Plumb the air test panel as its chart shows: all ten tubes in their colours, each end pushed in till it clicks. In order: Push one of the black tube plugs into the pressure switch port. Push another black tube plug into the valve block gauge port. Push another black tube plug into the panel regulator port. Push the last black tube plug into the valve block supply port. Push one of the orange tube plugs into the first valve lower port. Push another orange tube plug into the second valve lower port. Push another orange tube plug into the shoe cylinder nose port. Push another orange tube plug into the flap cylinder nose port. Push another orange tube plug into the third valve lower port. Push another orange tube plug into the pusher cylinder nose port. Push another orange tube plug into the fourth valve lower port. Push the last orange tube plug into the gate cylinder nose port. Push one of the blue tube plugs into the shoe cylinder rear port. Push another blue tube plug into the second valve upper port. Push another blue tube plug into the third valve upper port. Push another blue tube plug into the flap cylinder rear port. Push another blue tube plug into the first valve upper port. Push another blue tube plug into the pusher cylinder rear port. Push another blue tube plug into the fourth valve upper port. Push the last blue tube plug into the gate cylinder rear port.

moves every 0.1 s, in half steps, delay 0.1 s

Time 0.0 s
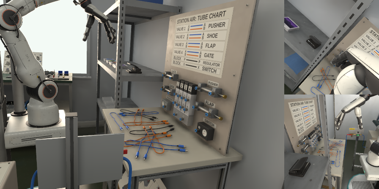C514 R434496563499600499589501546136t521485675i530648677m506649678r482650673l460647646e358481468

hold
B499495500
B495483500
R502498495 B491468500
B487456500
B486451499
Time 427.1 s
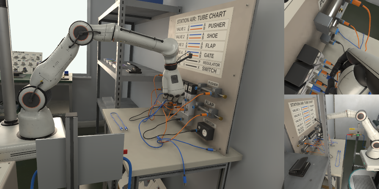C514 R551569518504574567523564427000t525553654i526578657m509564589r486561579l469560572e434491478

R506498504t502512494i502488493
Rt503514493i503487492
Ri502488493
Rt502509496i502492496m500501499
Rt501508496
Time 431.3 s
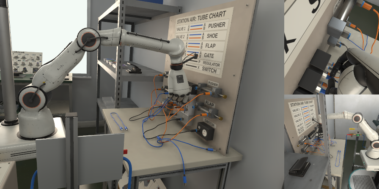C514 R557569520503574567523565427000t524553655i526579657m509564588r486561579l469560572e441497480

Rt500497500i499502500
R494494496t500494500i499507500m500499503r500499502l500499502
R489490487t501493500i499510499m500499508l501496504
R480484476498500501500i499507499m500499508r500497508l501498504
R468480467496500500500m499500509r500498506l501498507
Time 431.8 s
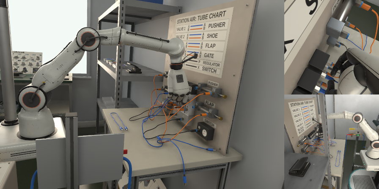C514 R556568519502574567523565427007t524546655i525587657m509563592r486560581l468558574e440496479

R453486456494502500500m499500508
R441494447491502499500i500499500m500500507r500500503l501500503
R434508444487502499500i500499500m500500503r500500503l501500502
R429522444484502498500m500500502r500500503l501500502
R430536441482500498500r500500503l500500502
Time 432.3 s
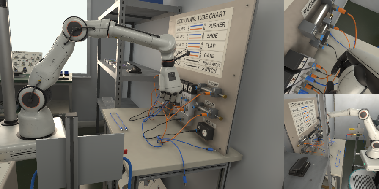C514 R542567505505579561523558422011t525544655i525590657m509562604r486558589l470556582e422484474

R436540439484498498500r500500503l500500502
R450546429484494498500m500500501r500500503
R463550424486492497500r500499502l501499501
R470558428487492499500
R471560430487494499500
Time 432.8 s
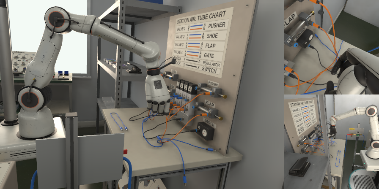C514 R528580486506586551528547417010t525544655i525590657m509561605r486557594l470555584e411479471

R471552425486494497500
R469542420485494495500
R467542418486492497500
R470548428488492496500
R485550456490496497500
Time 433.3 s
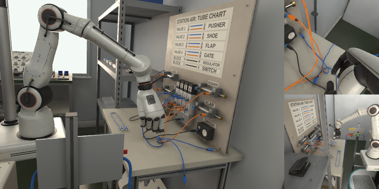C514 R520593466505591542535538414010t525544655i525590657m509561605r486557594l470555584e408478468

R499548485493498498500
R507536506
R506524510496500500500
R505510507
hold
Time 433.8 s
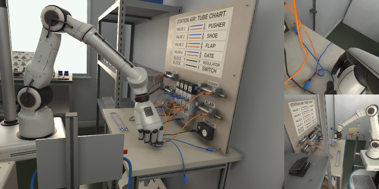C514 R520605461505593537539533414010t525544655i525590657m509561605r486557594l470555584e412480468

hold
hold
R501500502
R501504504
R504506505
R504506505
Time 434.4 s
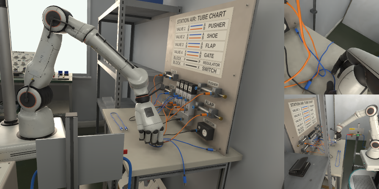C514 R521606462505593537538533414010t525544655i525590657m509561605r486557594l470555584e413480468

R504506505
R504506505
R503508503
R501508502
R498508501
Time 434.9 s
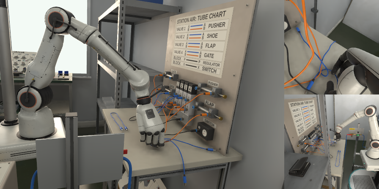C514 R522608463505593537538533414010t525544655i525590657m509561605r486557594l470555584e416481468

R497508499
R497508499
R498508501
R498508501
R498498501
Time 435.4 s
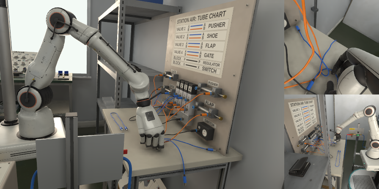C514 R522610463505593537538532414010t525544655i525589656m509561605r486557594l470555584e417481468

hold
Ri500500501
hold
hold
hold
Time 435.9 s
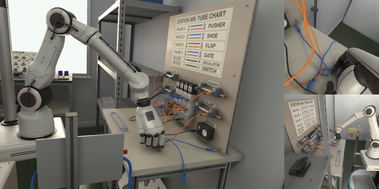C514 R522610463505593537538532414010t525544655i525589657m509561605r486557594l470555584e416481468

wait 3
R499502498
R502504489502502499500
R505502473502508499500
R507500457500514500500i499502500
R509502450500516500500
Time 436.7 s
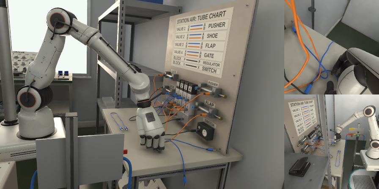C514 R523611458507593537534533412009t525544655i525587656m509562605r486557594l470555584e418482467

R509502450500514500500i499503501
R506500453500514500500
R505502451500516500500i499504502
R504502449500516500500i499504502
R499502458498514501500i499505502
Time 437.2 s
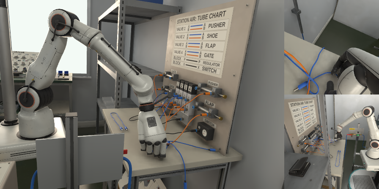C514 R526611444512592536521533408009t525544655i525587655m509562605r486557594l470555584e421483463

R483502479498514501500
R468502499500514500500i498505503
R456504513500514500500i498505503
R450504519500516500500t499501500
R449504524500516500500
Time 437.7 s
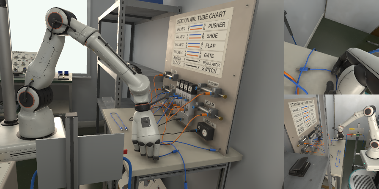C514 R518610443518593533508532406010t525544655i525589656m509562605r486557594l470555584e415481464

R449504524503514501500
R452504527503514501500i499504502
R453504529501514502500
R453504529501514502500
R453504529503514501500t498500499
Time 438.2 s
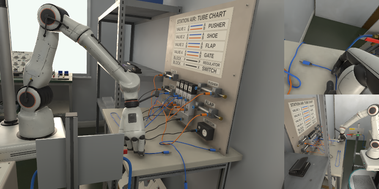C514 R507610450523593530495531405010t525544655i525590657m509562605r486557594l470555584e407478467

R455504532503514503500
R457504533503514503500
R457504533503514501500i499502502
R457504533503514501500i499502501
R460504537503514501500t499501500
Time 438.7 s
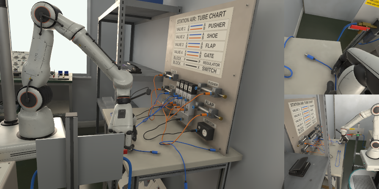C514 R497610457526593527483532407010t524544654i525590657m509562605r486557594l470555584e401476469

R463504538503514501500i499502501
R464504540503512501500
R466504541503512501500
R467504543503514501500
R471504543503514501500i499501501
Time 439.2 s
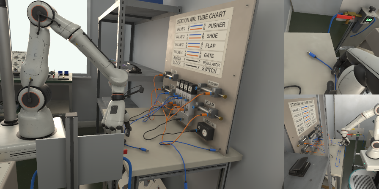C514 R488610468530593522468532410010t524544654i525590657m509562605r486557594l470555584e395476471

R477504545504512500500
R480504548504512500500
R481504550503514501500t500500501
R486504546503512501500
R493504526503506501500
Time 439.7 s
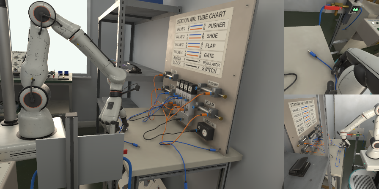C514 R483610480532593518457532415009t524545655i525589657m509562605r486557594l470555584e396476473

R497502508
hold
hold
R500482494502500499500i499501500
R501464487t501500499
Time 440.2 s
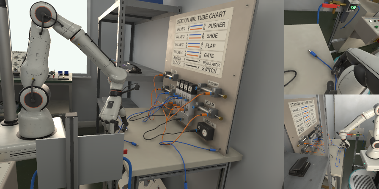C514 R482610481532593519457532416010t524545655i525590657m509562605r486557594l470555584e396476473

R503470490
Ri500499500
R500500500
hold
hold
